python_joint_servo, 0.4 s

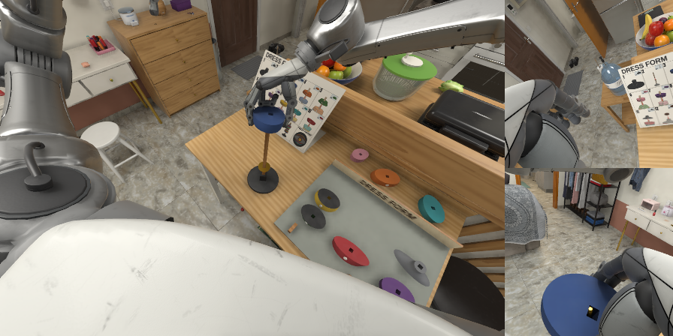R joints 106 39 -106 95 -19 50 128, 451 85 339, -40 -5 -91, -14 99 1, 68, tips 12 9 133, 26 95 136, 7 91 135, -11 44 71. L joints 60 69 -8 120 77 -113 50, 570 363 524, 0 0 -100, -100 0 0, 104, tips 9 10 133, 25 -112 135, 7 -113 135, -11 -113 131. Torso joints 813. Base. Camera 121 23 656, 49 16 -86, 31 -95 0
right.servo_j([1.857, 0.689, -1.849, 1.661, -0.324, 0.867, 2.237])
right.gripper.move(0.068)
right.move_thumb(0.012, 0.009, 0.133)
right.move_index(0.026, 0.095, 0.136)
right.move_middle(0.007, 0.091, 0.135)
right.move_ring(-0.011, 0.044, 0.071)
left.servo_j([1.043, 1.204, -0.142, 2.102, 1.345, -1.969, 0.867])
left.gripper.move(0.104)
left.move_thumb(0.009, 0.010, 0.133)
left.move_index(0.025, -0.112, 0.135)
left.move_middle(0.007, -0.113, 0.135)
left.move_ring(-0.011, -0.113, 0.131)
torso.move(0.813)
base.move(0.000, 0.000, 0.000)

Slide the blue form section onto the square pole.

right.servo_j([1.853, 0.681, -1.856, 1.661, -0.332, 0.858, 2.236])
right.gripper.move(0.053)
right.move_thumb(0.013, 0.015, 0.132)
right.move_index(0.026, 0.091, 0.136)
right.move_middle(0.007, 0.087, 0.134)
right.move_ring(-0.011, 0.043, 0.070)
left.servo_j([1.044, 1.204, -0.143, 2.100, 1.345, -1.968, 0.865])
